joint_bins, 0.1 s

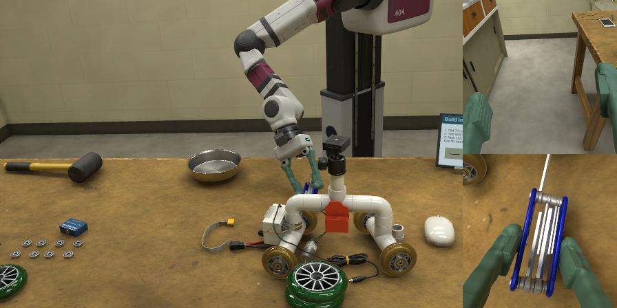R joints -42 56 104 25 -18 90, 273 -541 45, 67 -15 -73, -70 -45 -55, 36. L joints 1 62 51 -33 76 -92, 435 475 228, 71 -68 -21, -64 -74 21, 100. Torso joints 796. Camera 1127 -1280 669, -77 48 -42, 56 82 -9

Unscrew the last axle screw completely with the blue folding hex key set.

131 130 136 126 106 126 1 128 128 128 128 128 128 255 128
